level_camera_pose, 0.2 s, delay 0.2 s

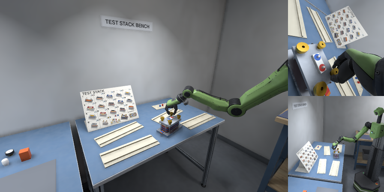R 212 447 906, 10 96 25, -93 0 37, 21, tips 15 28 125, 24 63 126, 6 64 126, -10 40 66. Base. Camera 559, 0 32 95, 100 -1 0
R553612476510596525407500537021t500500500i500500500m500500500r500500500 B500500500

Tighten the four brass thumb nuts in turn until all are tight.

R553612477508599514414500551003t504541481i497481492m499481490r500500496
